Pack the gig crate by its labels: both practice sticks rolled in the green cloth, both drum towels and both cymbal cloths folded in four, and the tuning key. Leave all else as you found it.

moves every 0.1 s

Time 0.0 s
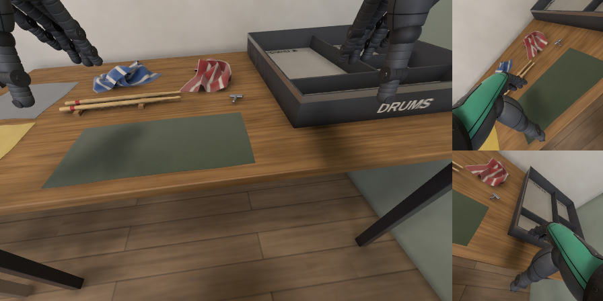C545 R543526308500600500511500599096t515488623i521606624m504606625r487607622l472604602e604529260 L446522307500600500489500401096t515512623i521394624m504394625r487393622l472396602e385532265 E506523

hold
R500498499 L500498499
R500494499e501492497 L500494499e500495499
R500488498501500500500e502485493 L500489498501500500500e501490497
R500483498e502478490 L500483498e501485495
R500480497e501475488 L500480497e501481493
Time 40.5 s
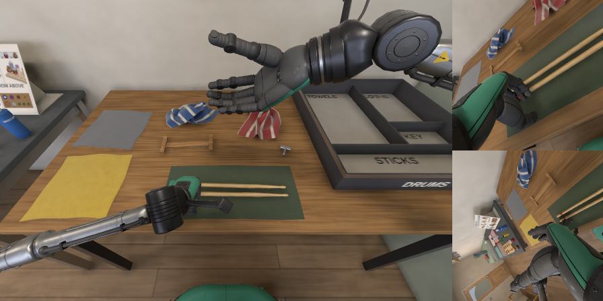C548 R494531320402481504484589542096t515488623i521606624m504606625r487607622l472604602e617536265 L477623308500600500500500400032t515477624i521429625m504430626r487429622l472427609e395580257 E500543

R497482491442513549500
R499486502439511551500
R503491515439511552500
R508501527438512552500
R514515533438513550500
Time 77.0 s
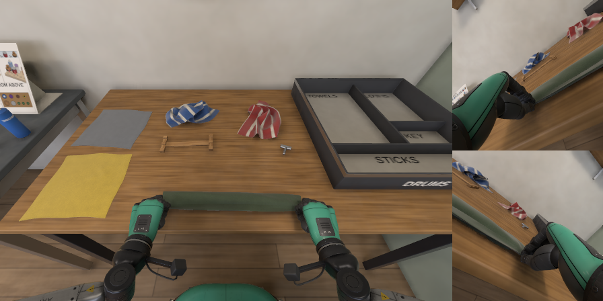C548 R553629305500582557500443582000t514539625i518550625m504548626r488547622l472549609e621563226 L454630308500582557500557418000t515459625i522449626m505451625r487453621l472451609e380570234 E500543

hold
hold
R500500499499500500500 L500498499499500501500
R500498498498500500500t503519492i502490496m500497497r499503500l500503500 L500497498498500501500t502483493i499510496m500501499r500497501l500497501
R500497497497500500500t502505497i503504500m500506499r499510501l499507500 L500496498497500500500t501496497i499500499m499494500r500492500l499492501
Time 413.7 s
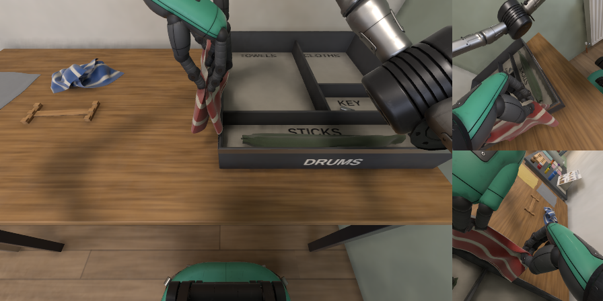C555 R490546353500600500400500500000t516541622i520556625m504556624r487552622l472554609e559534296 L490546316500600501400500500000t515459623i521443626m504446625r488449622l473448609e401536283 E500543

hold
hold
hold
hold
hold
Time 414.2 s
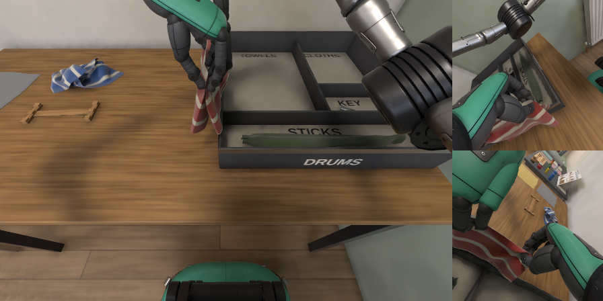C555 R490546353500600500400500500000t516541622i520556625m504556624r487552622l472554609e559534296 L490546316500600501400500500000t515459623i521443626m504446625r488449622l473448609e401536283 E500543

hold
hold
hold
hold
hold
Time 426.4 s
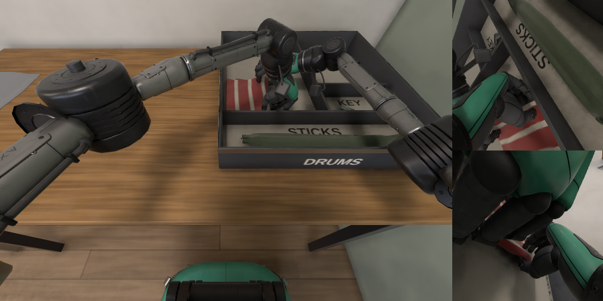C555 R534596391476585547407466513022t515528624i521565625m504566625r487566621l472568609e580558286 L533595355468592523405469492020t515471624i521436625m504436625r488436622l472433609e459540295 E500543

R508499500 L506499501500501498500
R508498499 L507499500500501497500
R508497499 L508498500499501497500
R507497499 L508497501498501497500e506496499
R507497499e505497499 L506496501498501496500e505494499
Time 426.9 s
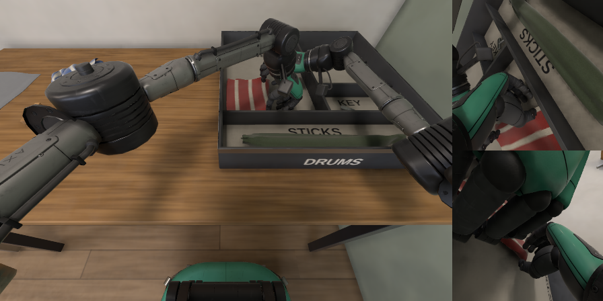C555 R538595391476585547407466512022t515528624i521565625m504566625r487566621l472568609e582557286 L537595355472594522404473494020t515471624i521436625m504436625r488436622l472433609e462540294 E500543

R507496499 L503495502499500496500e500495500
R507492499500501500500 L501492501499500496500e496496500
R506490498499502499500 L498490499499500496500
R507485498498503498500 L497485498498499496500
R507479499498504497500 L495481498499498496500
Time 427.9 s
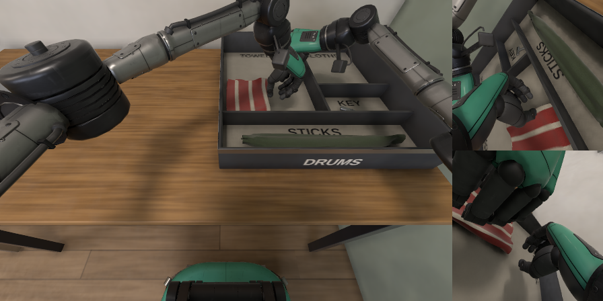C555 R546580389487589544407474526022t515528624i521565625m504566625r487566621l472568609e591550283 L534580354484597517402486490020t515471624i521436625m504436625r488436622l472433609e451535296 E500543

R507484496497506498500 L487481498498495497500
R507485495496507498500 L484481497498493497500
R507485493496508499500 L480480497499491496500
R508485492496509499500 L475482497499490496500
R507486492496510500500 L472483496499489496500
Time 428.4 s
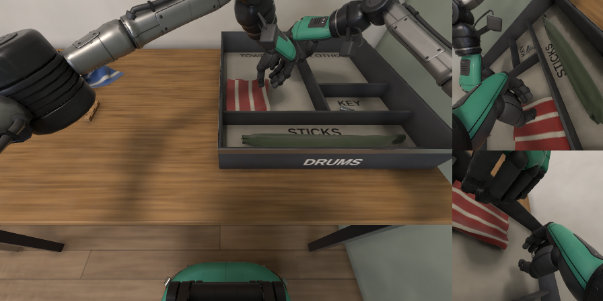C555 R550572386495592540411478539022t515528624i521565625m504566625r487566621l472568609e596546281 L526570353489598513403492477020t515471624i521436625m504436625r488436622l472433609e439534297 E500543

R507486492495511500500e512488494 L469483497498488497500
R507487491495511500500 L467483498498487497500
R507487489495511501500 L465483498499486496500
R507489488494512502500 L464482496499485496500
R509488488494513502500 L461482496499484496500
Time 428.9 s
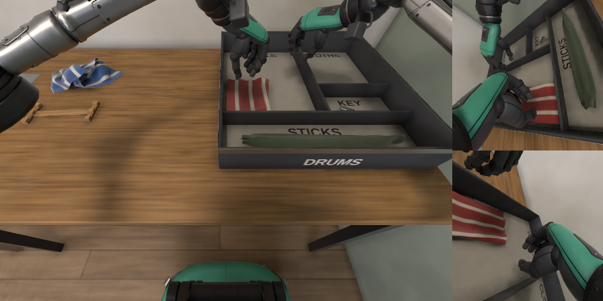C555 R554566381501595532420481558022t515528624i521565625m504566625r487566621l472568609e602542277 L509562351493599509410498456020t515471624i521436625m504436625r488436622l472433609e421532294 E500543

R508490489495512502500 L461484496499485497500
R505494493497508501500 L474490498499490498500
R502498497 L490496499
L500500500
R501500500
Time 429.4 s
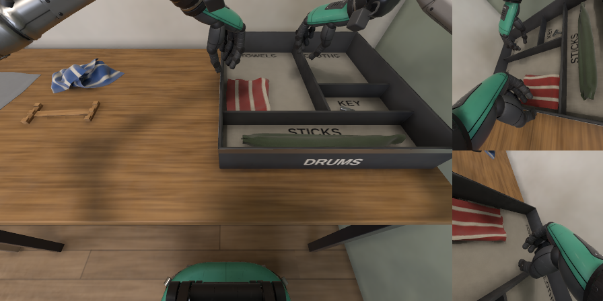C555 R556564378503596527428483567022t515528624i521565625m504566625r487566621l472568609e605540275 L499558350495600507418500443020t515471624i521436625m504436625r488436622l472433609e412532290 E500543

hold
B500503500
B500512500
B500526499
B500541499
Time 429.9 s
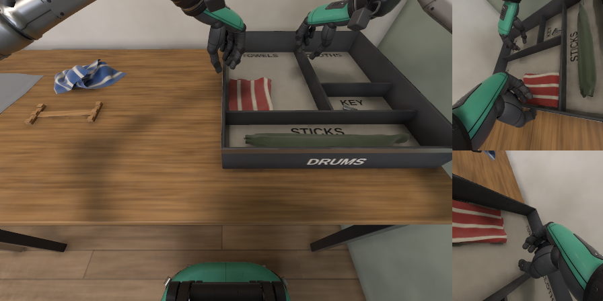C555 R556564378502596527428483567022t515528624i521565625m504566625r487566621l472568609e603540275 L498558350494600507418499443020t515471624i521436625m504436625r488436622l472433609e411532290 E500543

B501552500
B501560500
B501564499
B500564499
B500559500
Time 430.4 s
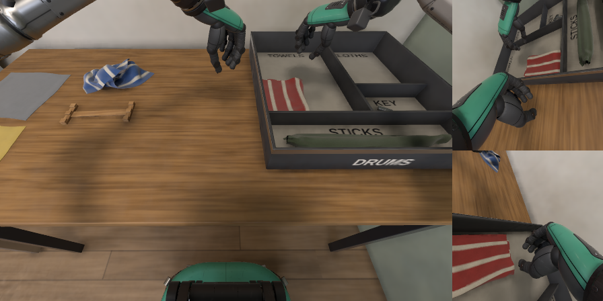C555 R556564378503596527428483567022t515528624i521565625m504566625r487566621l472568609e605540275 L499558350495600507418500443020t515471624i521436625m504436625r488436622l472433609e413532290 E500543

B500551500
B500541500
B500528500
hold
hold
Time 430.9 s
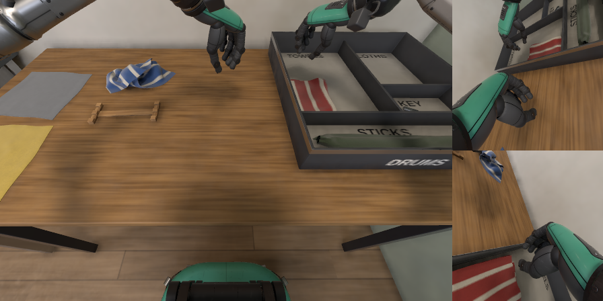C555 R556563378503596527428484567022t515528624i521565625m504566625r487566621l472568609e606540275 L499558350495600507418500443020t515471624i521436625m504436625r488436622l472433609e414532290 E500543

hold
hold
hold
hold
hold
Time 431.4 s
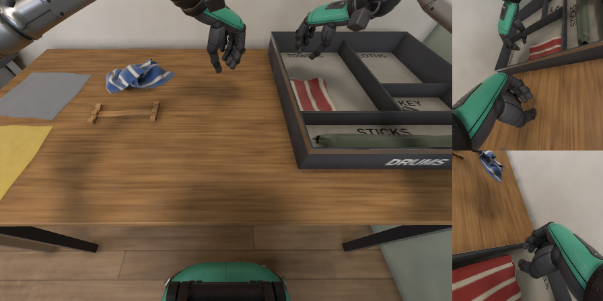C555 R556563378503596527428483567022t515528624i521565625m504566625r487566621l472568609e605540275 L499558350495600507418500443020t515471624i521436625m504436625r488436622l472433609e413532290 E500543

hold
R501497490499505502500t500497500i500503500m500503500r500503500l500503500 L486500505500494498500t500503500i500497500m500497500r500496500l500497500
R499495481498509505500t500496500i500504500m500504500r500504500l500504500 L470501510500487495500t500508500i500492500m500493500r500492500l500493500
R498494476498511506500 L458501513501483494500i500493500m500493500
R498494477498511506500 L458501513501484494500
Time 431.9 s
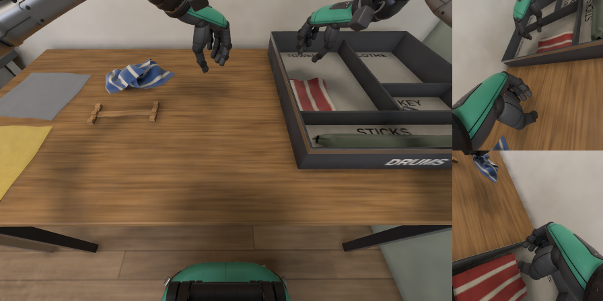C555 R556562372500597525436481574029t515525624i521569625m504569625r487569621l472571609e609540271 L489558353499600507427504432033t515477624i521429625m504430625r488429622l473427609e406533287 E500543

R499495479498511506500 L458503513501484495500
R500495480498510507500 L459504513501485495500
R499494480498509507500 L459504512502485496500e477501482
R498494480499509507500 L458503511502486497500
R497494481499508507500 L459504510502486497500
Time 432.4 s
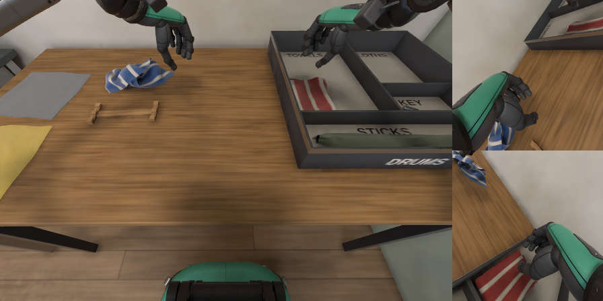C555 R555559362493597523452476585030t515524624i521569625m504569625r487570621l472572609e615539262 L469559360505599510447511416035t515478624i521428625m504428625r488428622l473426609e394535278 E500543

R497494482499507507500 L459504510502487498500
R496495483499506507500 L459504510502487499500
R496496484500506507500 L458503509502488499500
R495496485501506507500 L458503509502488499500
R494496485501506507500 L459503508503488500500e488498485
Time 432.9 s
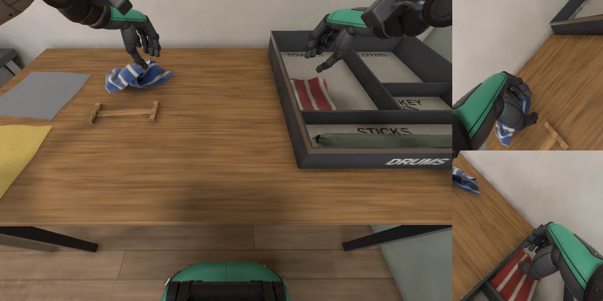C555 R552557353484596525466471589030t515524624i521569625m504569625r487570621l472572609e620538255 L448561365505599515468516407035t515478624i521428625m504428625r488428622l473426609e386536270 E500543

R493497485501505507500 L459504508502488500500e489497485
R493497486501505507500 L458504507502489500500
R492497486501505507500 L458505507502490500500
R492497487502505507500 L459505506502490500500
R492496488502504507500 L460504507502490500500
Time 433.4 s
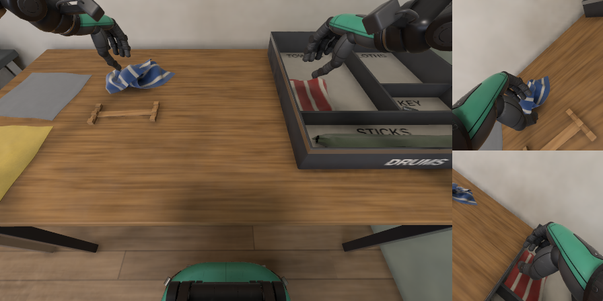C555 R548556347475592529478465591030t515524624i521569625m504569625r487570621l472572609e622538249 L427564369502598519486519403035t515478624i521428625m504428625r488428622l473426609e382536263 E500543

R492496489503504508500 L460504506501490500500
R490496490503503508500 L459504506501491500500
R490497490502503507500 L460505505501492500500
R493498494 L474504503501495500500
L489501501
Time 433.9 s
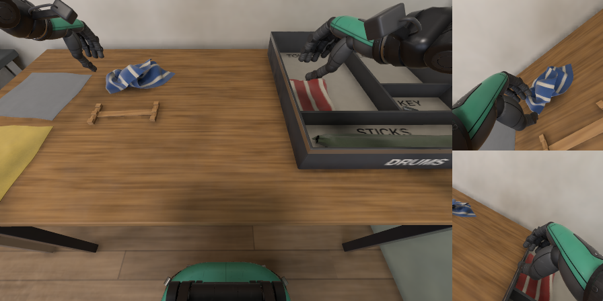C555 R544554342467588535487460591030t515524624i521569625m504569625r487570621l472572609e624537245 L408567372500598521500521402035t515478624i521428625m504428625r488428622l473426609e379537259 E500543

R500500500
hold
hold
hold
hold
R499500500 L499500500
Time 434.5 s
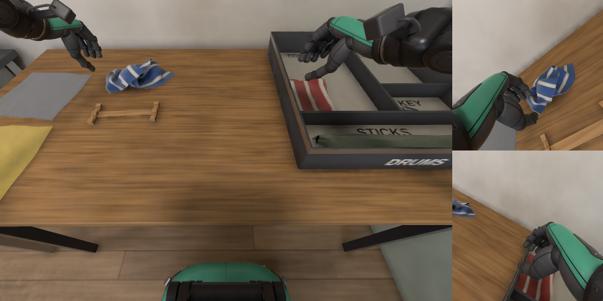C555 R544554342467588534487460591030t515524624i521569625m504569625r487570621l472572609e624537245 L408566372500598521500521402035t515478624i521428625m504428625r488428622l473426609e379537259 E500543

hold
hold
hold
L496505505498496500500
L492510511497493500500
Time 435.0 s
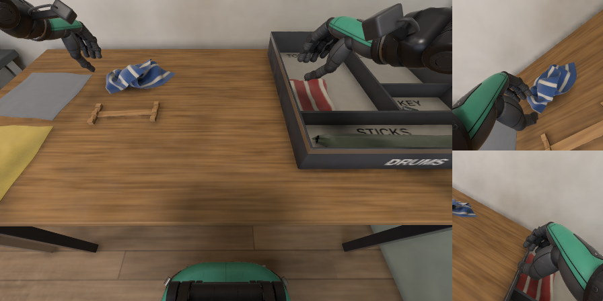C554 R543554342467588534487460591030t515524624i521569625m504569625r487570621l472572609e623537246 L407568374499598520503520402035t515478624i521428625m504428625r488428622l473426609e380537260 E500543

L490514514496491500500
L489515514497491500500
L490514514497491500500e509500514
R500499499e501497499 L490514513497491500500
L491513513497492500500
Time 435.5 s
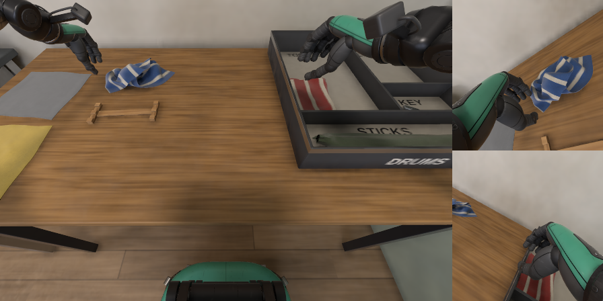C555 R543554342467588534487460591030t515524624i521569625m504569625r487570621l472572609e624537245 L402575380497599513518514403035t515478624i521428625m504428625r488428622l473426609e385537267 E500543

R500498500501500501500 L491514512497492500500
L491514511497492500500
L492514511497492499500
L493514511497492499500
L493514511498492499500
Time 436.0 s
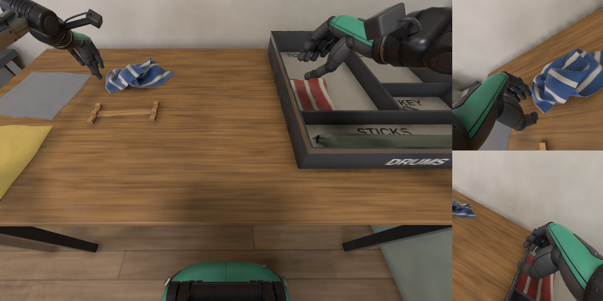C555 R543553342466587535488459590030t515524624i521569625m504569625r487570621l472572609e624536245 L398582386497600507531508405035t515478624i521428625m504428625r488428622l473426609e391539274 E500543

L493513511498492500500
L494513511498493499500
L495513511497493499500
L495514510498493499500
L495513509498494500500
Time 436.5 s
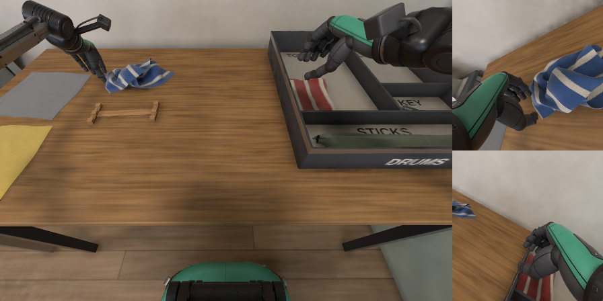C555 R543554342466587535488459590030t515524624i521569625m504569625r487570621l472572609e624536245 L395589391499600503543503410035t515478624i521428625m504428625r488428622l473426609e400540282 E500543

L495513508498494500500
L497507506
hold
L500499500500500500500
hold
hold
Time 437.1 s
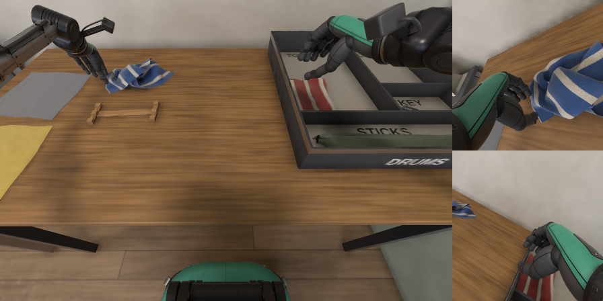C555 R543553342466587535488459590030t515524624i521569625m504569625r487570621l472572609e624536245 L394592393499600501547501412035t515478624i521428625m504428625r488428622l473426609e405541286 E500543

L499505500
L499510500
L499512500
L499510500
L499509500
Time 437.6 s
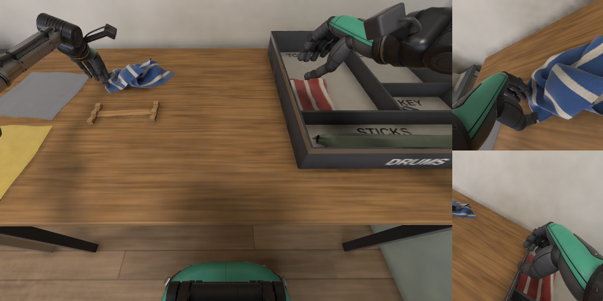C555 R543554342466587535488459590030t515524624i521569625m504569625r487570621l472572609e624536245 L393596393499600501547501412035t515478624i521428625m504428625r488428622l473426609e406543286 E500543

L500508500
L500507500
L500506500
L500505499
L500504499
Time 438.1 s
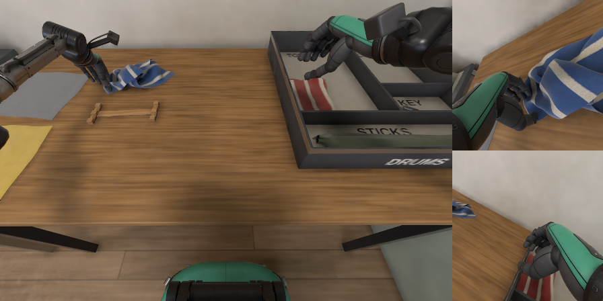C555 R543553342466587535488459590030t515524624i521569625m504569625r487570621l472572609e624536245 L393600393499600501547501412035t515478624i521428625m504428625r488428622l473426609e407544286 E500543

L499503500
hold
L500501500
L500501500
Lt500499500
hold
R500500500
Lt500495500i500504500m500505500r500506500l500506500
hold
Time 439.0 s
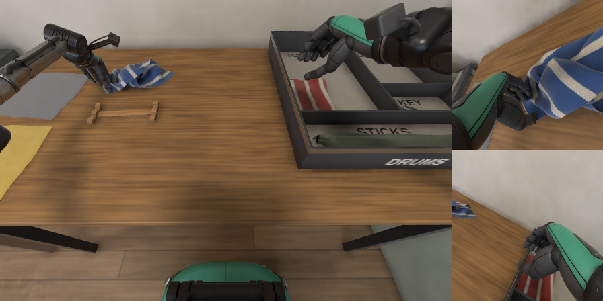C555 R543554342466587535488459590030t515524624i521569625m504569625r487570621l472572609e624536245 L393600393499600501547501412034t515478624i521429625m504429625r488429622l472428609e407544286 E500543

Li500504500m500505500r500506500l500505500
Lt500496500i500504500m500505500r500506500l500505500
Lt500496500i500504500m500505500r500506500l500505500
Lt500496500i500504500m500505500r500506499l500505500
Lt500495500i500504500m500505500r500506499l500505500
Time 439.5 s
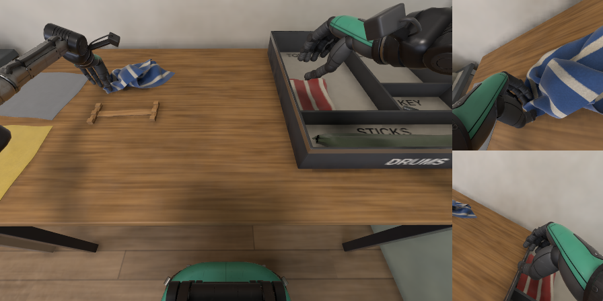C555 R543554342466587535488459590030t515524624i521569625m504569625r487570621l472572609e624536245 L393600393499600501547501412020t515472624i521436625m504437625r488440622l472437609e407544286 E500543

Lt500495500i500504500m500505500r500505500l500504500
Lt500495500i500505500m500505500r500504500l500504500
Lt500495500i500505500m500505500r500505500l500504500
Lt501495500i500505500m500505500r500505500l500504500
Lt501494500i500505500m500505500r500505500l500505500
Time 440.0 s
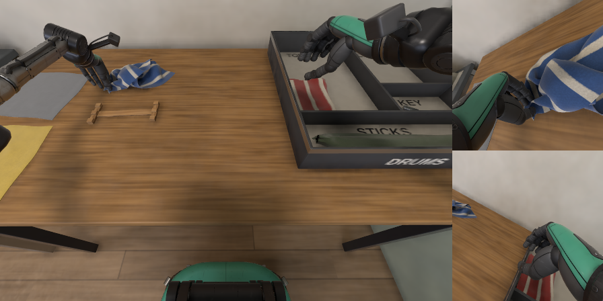C555 R543554342466587535488459590030t515524624i521569625m504569625r487570621l472572609e624536245 L393600393499600501547501412008t515466625i521443625m504445626r488448622l472444609e407544286 E500543

Lt500493500i500505500m500506500r500505500l500505500
Lt500493499i500506499m500506499r500504500l500505500
Lt500491499i500507499m500507499l500504500
Lt501495499i500507499
Lt501494499i499505499m501502499
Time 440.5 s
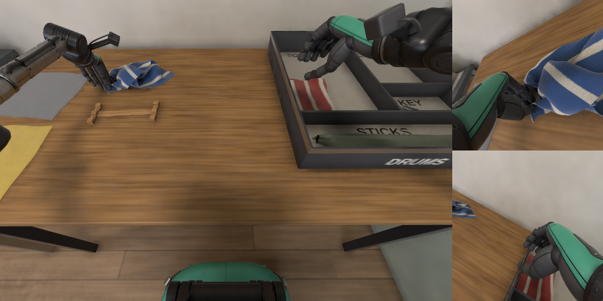C555 R543554342466587535488459590030t515524624i521569625m504569625r487570621l472572609e624536245 L393600393499600501547501412000t514464626i522447626m503450627r488453622l472450609e407544286 E500543

Lt502487497i499506498m501504498
Lt502480493i499509496m501506497
L500501500t503473490i498513495m500508496
L500500500t504472489i498513495m501509496
L500498500
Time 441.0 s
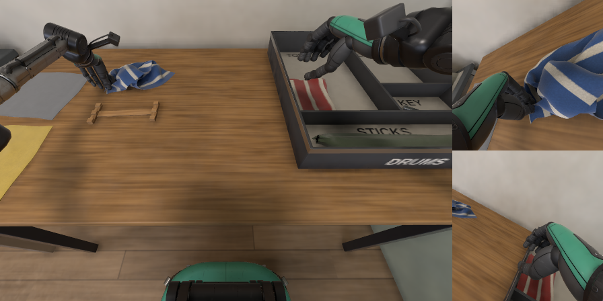C555 R543554342466587535488459590030t515524624i521569625m504569625r487570621l472572609e624536245 L393600393499600501547501412000t513463626i520449626m504450627r488453622l472451609e407544286 E500543

L500496500501500500500t505472489
L500494500
L500493499
L500492499501500501500
L501490499
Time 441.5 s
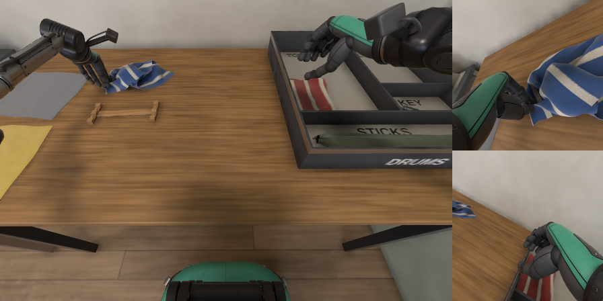C555 R543553342466587535488459590030t515524624i521569625m504569625r487570621l472572609e624536245 L393598393499600502547502412000t513462626i520449626m505450627r488453622l472451609e405544285 E500543

L501489499502501501500
L501487499502501501500
L501486499502502501500
L502483499502502501500
L502481498503502501500e490492494
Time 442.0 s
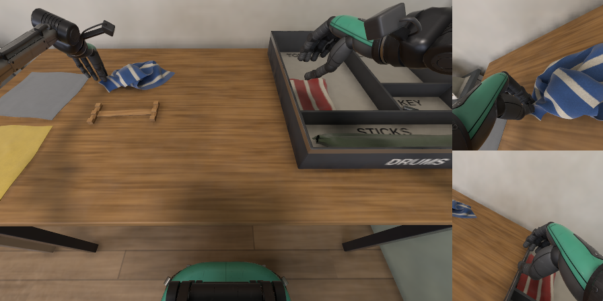C555 R543554342466587535488459590030t515524624i521569625m504569625r487570621l472572609e624536245 L394591393497600505545506411000t513462626i520449626m505450627r488453622l472451609e402542283 E500543

L502480498503502501500
L501479498503502501500
L501487498502502501500
L500494499
hold
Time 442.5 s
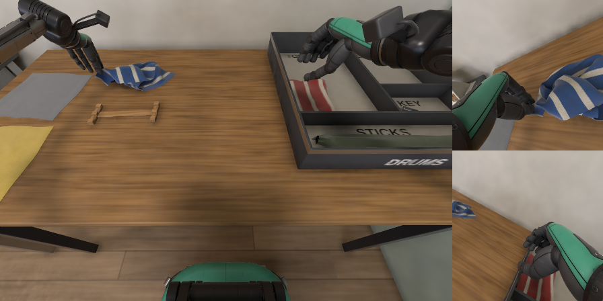C554 R543554342466587535488459590030t515524624i521569625m504569625r487570621l472572609e624537245 L394584393495599510542511410000t513462626i520449626m505450627r488453622l472451609e398540281 E500543

hold
L500497499
R499500499501500502500 L500487499502501500500
R497500498501500504500 L500475498505503500500
R496500497502500506500 L501468498506504500500
